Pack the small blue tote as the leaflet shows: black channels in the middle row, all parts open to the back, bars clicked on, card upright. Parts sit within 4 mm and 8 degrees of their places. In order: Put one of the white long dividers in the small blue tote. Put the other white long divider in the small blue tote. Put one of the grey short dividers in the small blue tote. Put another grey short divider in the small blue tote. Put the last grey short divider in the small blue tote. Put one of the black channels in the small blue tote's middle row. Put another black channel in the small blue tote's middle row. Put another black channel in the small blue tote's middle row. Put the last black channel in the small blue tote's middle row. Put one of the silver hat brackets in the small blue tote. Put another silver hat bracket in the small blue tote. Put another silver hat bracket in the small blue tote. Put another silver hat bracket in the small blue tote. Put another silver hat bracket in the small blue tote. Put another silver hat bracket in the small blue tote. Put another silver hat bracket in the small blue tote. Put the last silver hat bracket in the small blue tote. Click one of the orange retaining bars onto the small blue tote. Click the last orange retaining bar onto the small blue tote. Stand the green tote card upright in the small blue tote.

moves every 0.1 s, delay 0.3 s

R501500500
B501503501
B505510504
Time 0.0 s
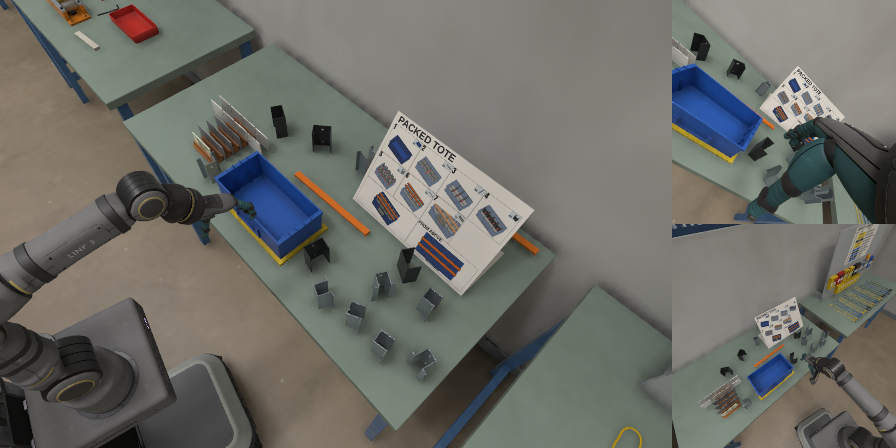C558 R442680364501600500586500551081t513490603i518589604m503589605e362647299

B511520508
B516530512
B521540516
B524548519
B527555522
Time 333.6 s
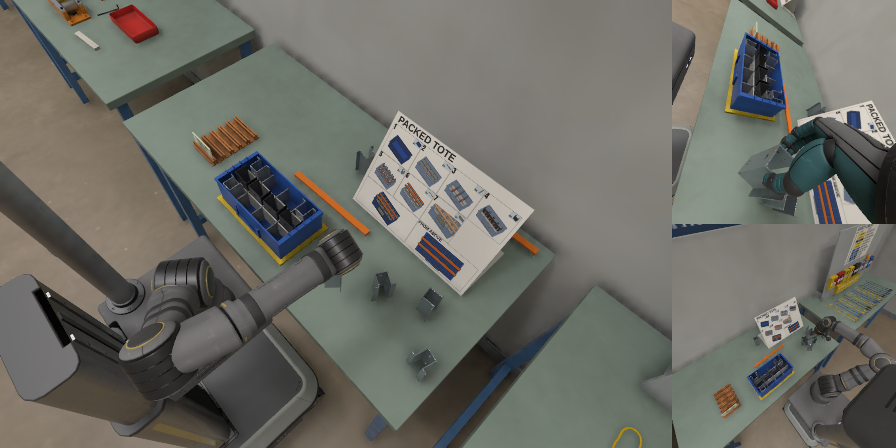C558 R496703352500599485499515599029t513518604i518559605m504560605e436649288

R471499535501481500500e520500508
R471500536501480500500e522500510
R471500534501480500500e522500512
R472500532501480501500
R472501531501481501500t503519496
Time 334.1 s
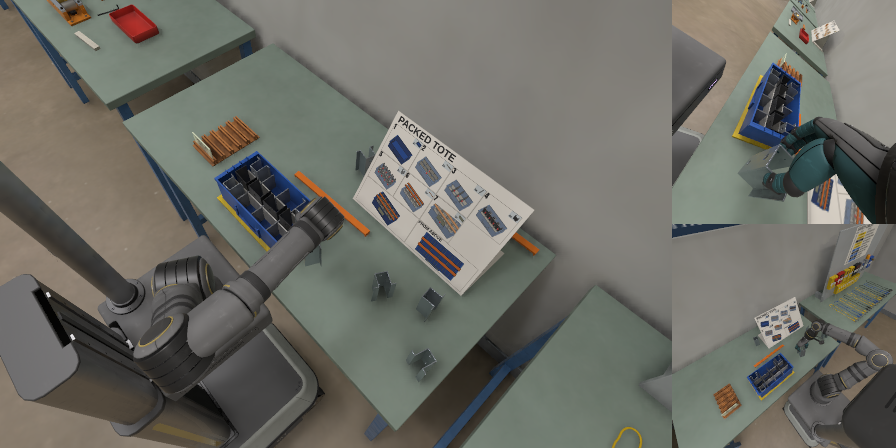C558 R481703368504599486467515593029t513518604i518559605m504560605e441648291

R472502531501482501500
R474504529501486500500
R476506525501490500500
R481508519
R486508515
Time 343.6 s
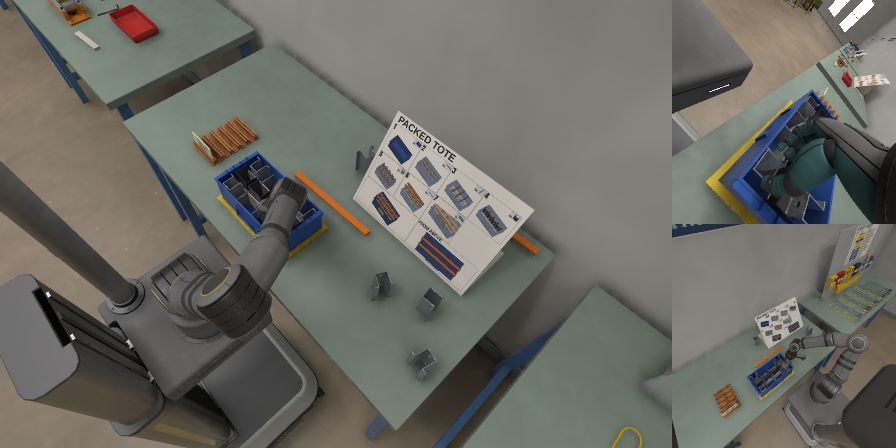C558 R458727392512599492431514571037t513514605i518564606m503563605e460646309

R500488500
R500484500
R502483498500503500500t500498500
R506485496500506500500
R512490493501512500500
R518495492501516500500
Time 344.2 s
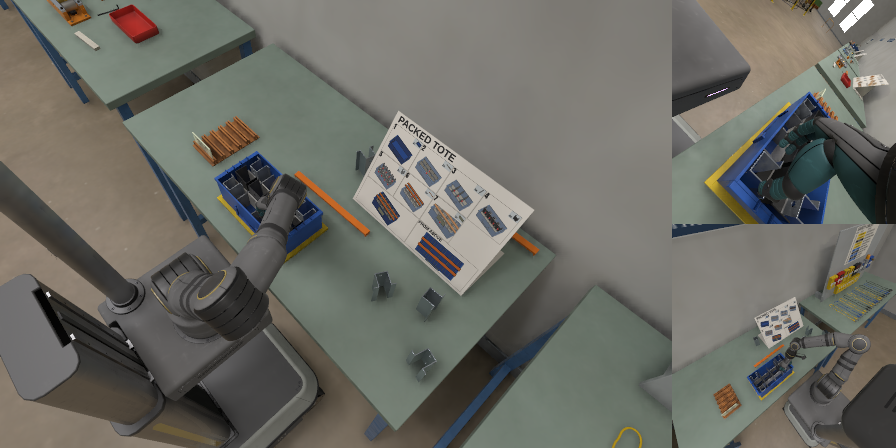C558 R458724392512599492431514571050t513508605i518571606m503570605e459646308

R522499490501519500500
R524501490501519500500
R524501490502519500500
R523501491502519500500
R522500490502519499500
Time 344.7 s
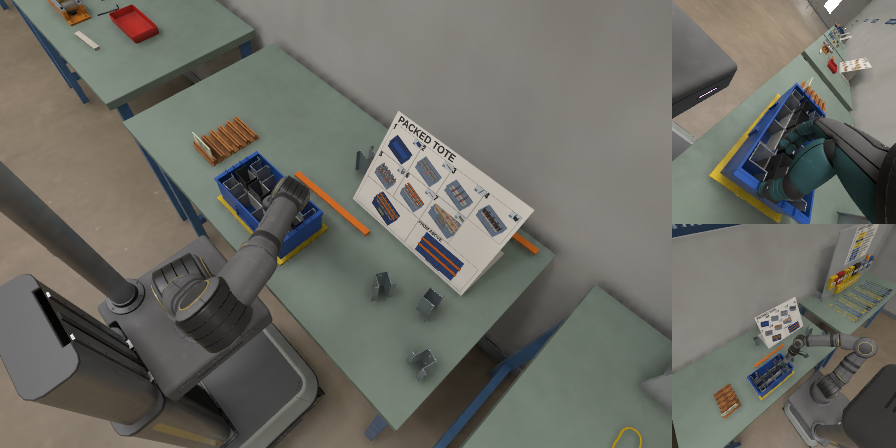C558 R462719389510599491442513581052t513507605i518572606m503571605e453645303

R522500490501520499500
R522499489501520499500
R523499489501520500500
R523499489502519500500
R523500489502519500500
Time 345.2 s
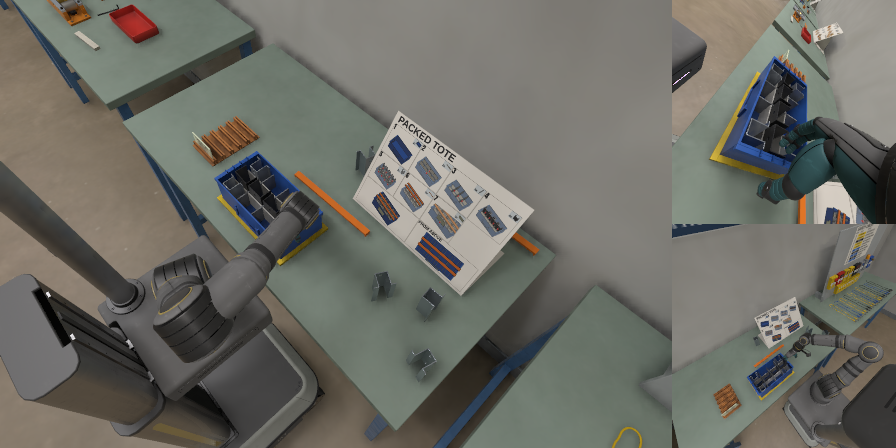C558 R473719384508599491471511595052t513507605i518572606m503571605e446643299

R523500490501519499500
R524500491501520499500
R524500491501520499500
R523500490502520500500
R523500489502519500500
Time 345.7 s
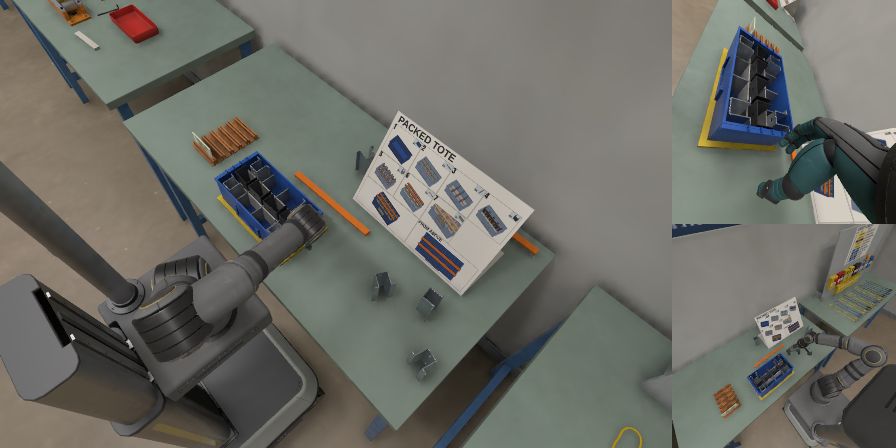C558 R482719379505600492498508600052t513507605i518572606m503571605e440641299

R523500490501519499500
R524500490501519499500
R524500490501519499500
R523500489502520500500
R523500488502520500500
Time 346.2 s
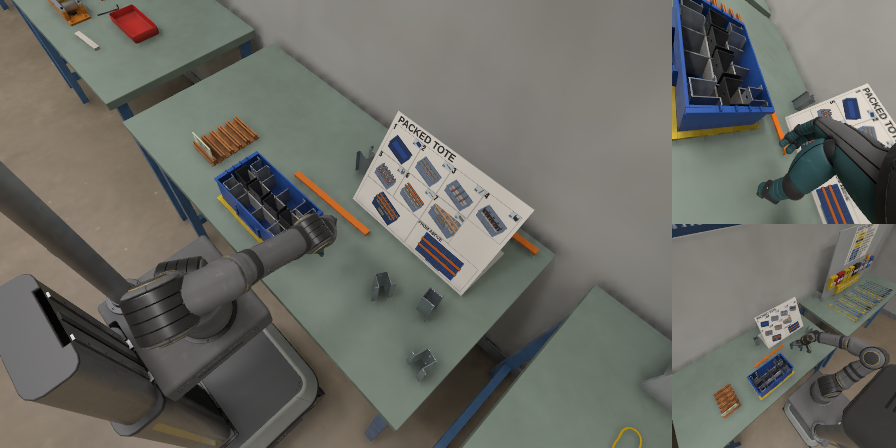C558 R493719374503600493530506595052t513507605i518572606m503571605e436637303

R524499488501520499500
R525499489501519499500
R525499490501519499500
R524499490502519500500
R524499489502520500500
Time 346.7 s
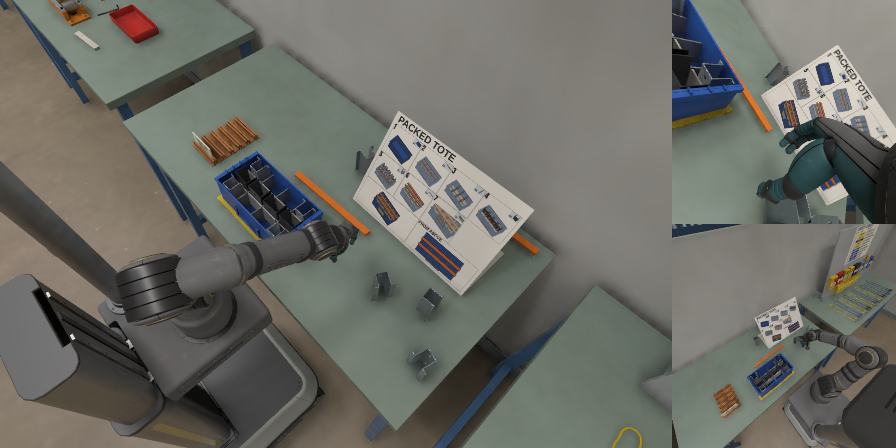C558 R503719369502600494558504582052t513507605i518572606m503571605e434633310

R523499488501520500500
R523500489501520499500
R522501489501519499500
R523501490501519499500
R523501490501519499500
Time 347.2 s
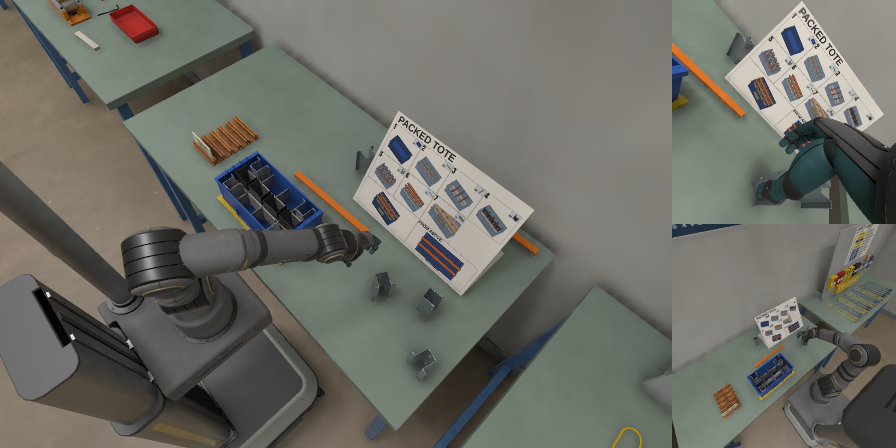C558 R513719364500600496579502561052t513507605i518572606m503571605e435630319

R522501490501519499500
R520502490501518499500
R515508492501514499500
R509514495501509500500e513504502
R504519498e514505499
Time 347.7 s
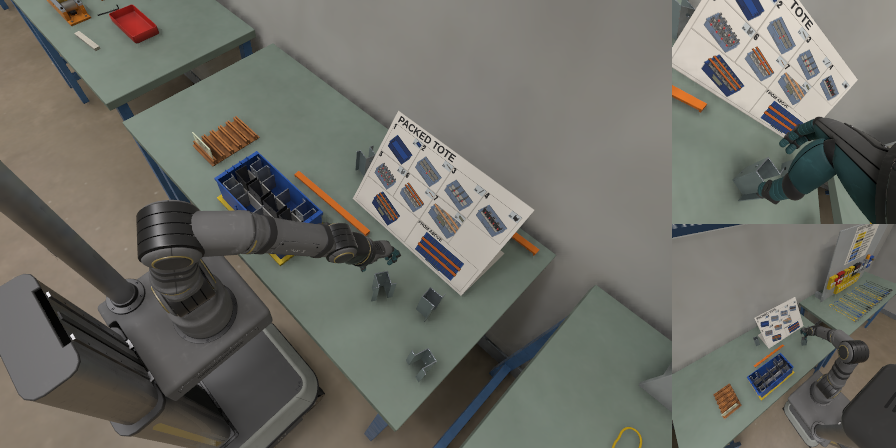C558 R523720360500600498593501536052t513507605i518572606m503571605e438629328

R502518500e513504499
R501515501e510503501
R500510501e506502501
Re503501501
R500502500
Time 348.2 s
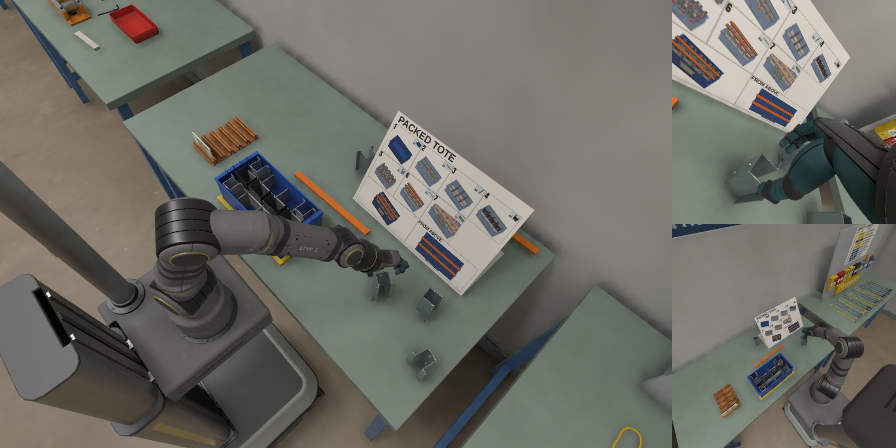C558 R527725358500600500597500523052t513507605i518572606m503571605e444631330

hold
hold
hold
R501501500
R501503500
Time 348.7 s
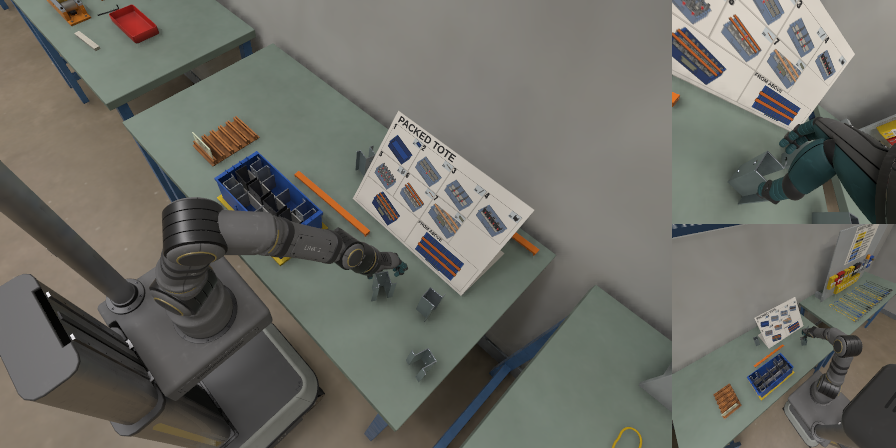C558 R527728358500600500597500523052t513507605i518572606m503571605e446631330

R501506500
R501509500500501500500
R501512500
R501514500500501500500
R501513499
R501511499500501499500
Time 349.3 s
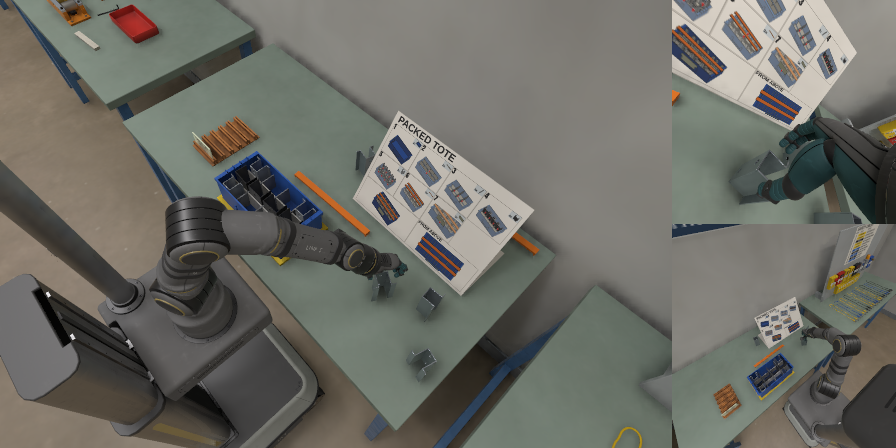C558 R527730358500600499597500522052t513507605i518572606m503571605e447631331

R500507500
R500505500
hold
hold
hold
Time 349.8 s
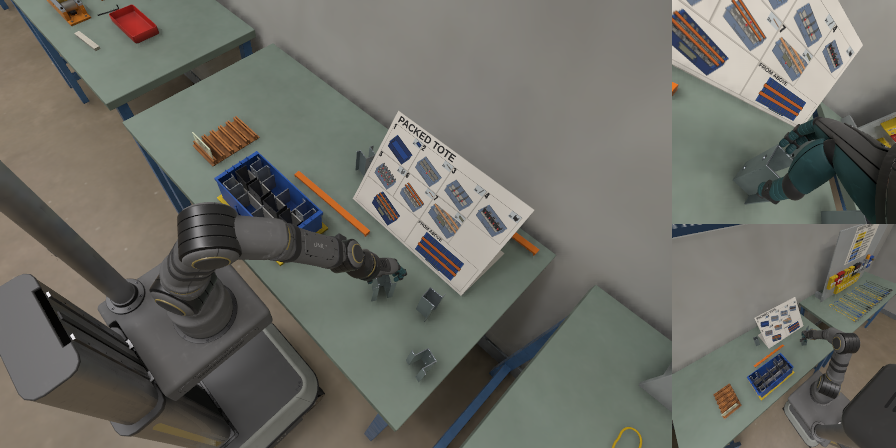C558 R528735358500600500598500521052t513507605i518572606m503571605e451633330

hold
Rt500504500i500496500m500495500
hold
Rt500504500i500496500m500495500
Rt500504500i500495500m500495500
Rt500504500i500495500m500495500
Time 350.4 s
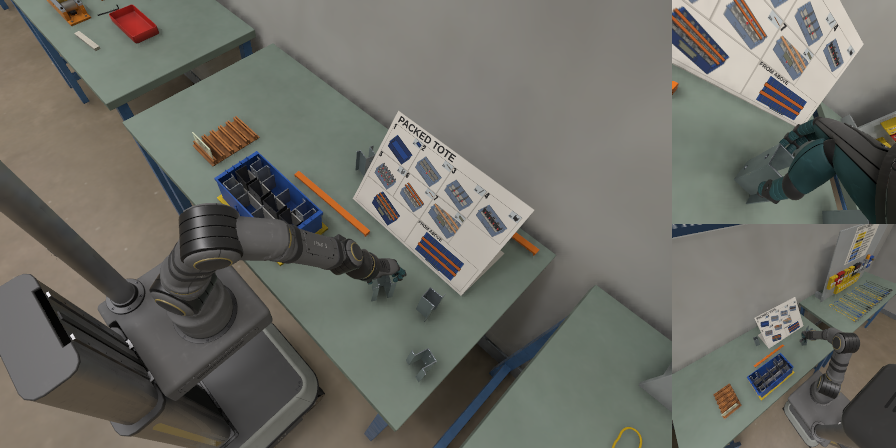C558 R528736358501600500598499521048t513509605i518570606m503569605e451633329

Rt500504500i500495500m500495500
Rt500504500i500494500m500495500
Rt500505500i500494500m500495500
Ri500494500m500499500
Rt499501500i500498500m500499500
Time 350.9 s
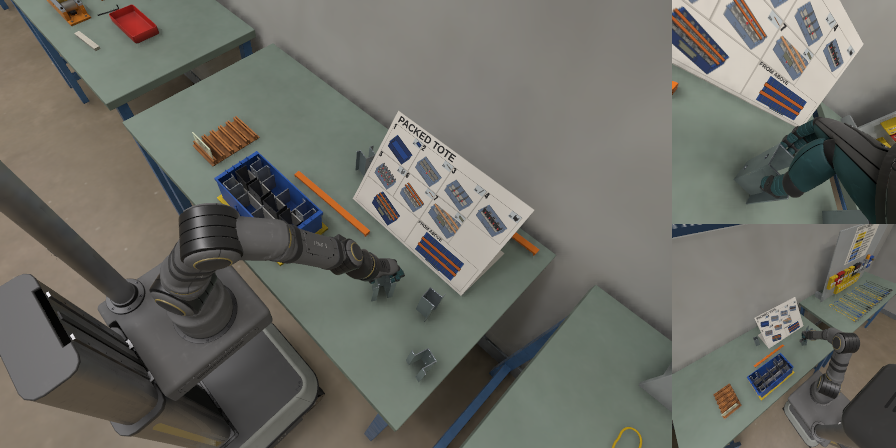C558 R528736358501600500598499521036t513514605i517563606m503562605e451633329

Rt500508499i500495499m500497499
Rt501515496i500490497m500494498
Rt502520494i500487496m500493497
Rm500493498
Rt501520495i499487496m500492498
hold
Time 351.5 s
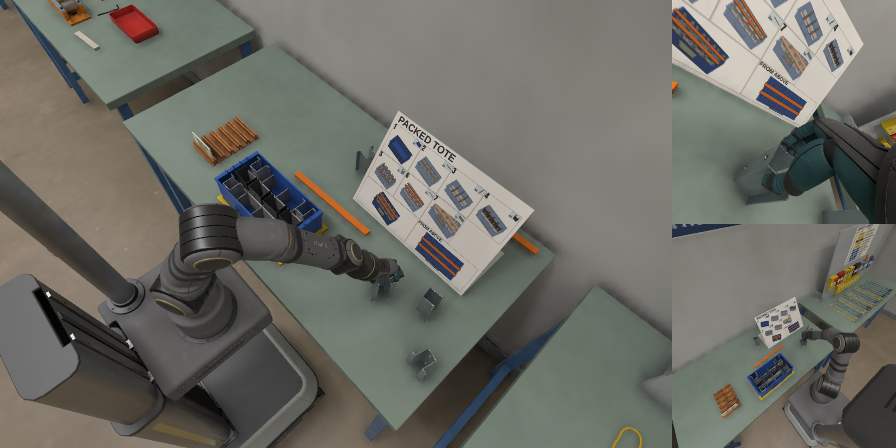C558 R528736358501600500598499521029t513517604i518558605m503559605e451633329

hold
hold
R500496500
R500492500
R501486500
R500482500
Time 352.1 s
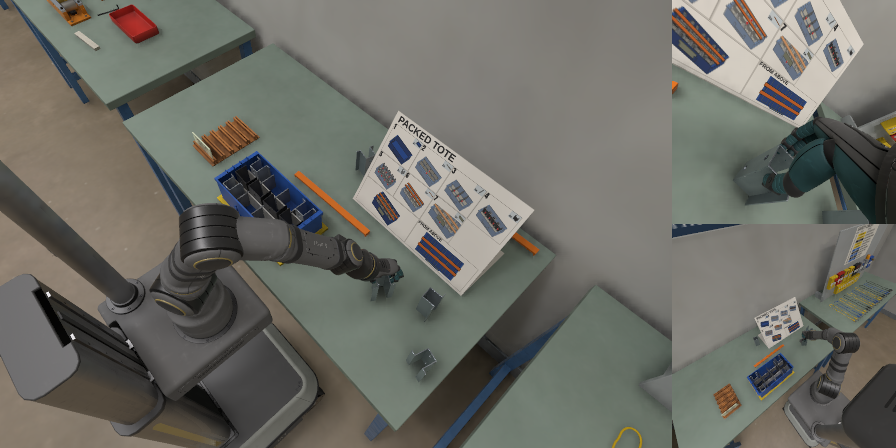C558 R528736358501600500598499521029t513517604i517558605m503558605e451633329

R500475500
R499469500
R500463501
R501461501
R502458501
